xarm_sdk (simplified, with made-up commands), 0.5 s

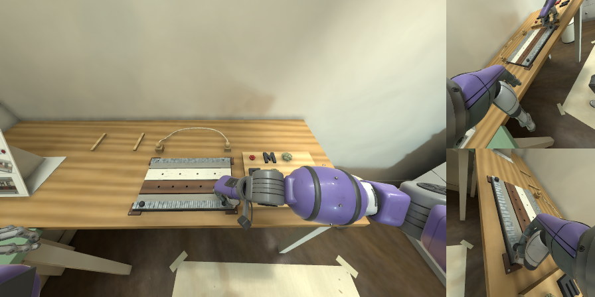R 378 -7 9, 0 0 -100, 64 77 1, 0, tips 17 36 107, 19 53 108, 7 44 74, -10 40 66. L 191 458 108, 0 0 -100, -86 50 0, 93, tips 15 8 124, 21 -98 127, 4 -102 125, -12 -103 122. Base. Head 0 47. Camera 162 0 500, 69 0 -73, 0 -100 0
right.set_servo_cartesian([378.3, -6.5, 9.5, 179.7, 0.1, 140.4])
right.set_gripper_position(0)
right.move_thumb(17.4, 35.6, 106.8)
right.move_index(19.2, 53.5, 108.1)
right.move_middle(6.6, 43.7, 73.8)
right.move_ring(-9.7, 40.1, 65.8)
left.set_servo_cartesian([190.5, 457.9, 108.2, 179.9, -0.1, -120.2])
left.set_gripper_position(827)
left.move_thumb(14.9, 8.4, 124.2)
left.move_index(20.8, -97.6, 126.6)
left.move_middle(4.0, -102.4, 125.3)
left.move_ring(-12.4, -102.6, 121.6)
base.move(0.0, 0.0, 0.0)
head.move(0.0, 46.8)

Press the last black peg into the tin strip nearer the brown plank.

right.set_servo_cartesian([377.8, -6.9, -0.4, 179.6, 0.1, 140.4])
right.move_thumb(17.4, 41.0, 106.2)
right.move_index(19.1, 51.6, 108.0)
right.move_middle(6.6, 43.5, 73.1)
right.move_ring(-9.7, 40.2, 65.4)
left.set_servo_cartesian([190.5, 457.9, 108.1, 179.9, -0.1, -120.2])
left.set_gripper_position(828)
left.move_thumb(14.7, 8.8, 124.0)
left.move_index(21.0, -101.2, 125.5)
left.move_middle(4.0, -102.6, 125.3)
left.move_ring(-12.5, -102.9, 121.5)
base.move(-0.1, 0.2, 0.0)
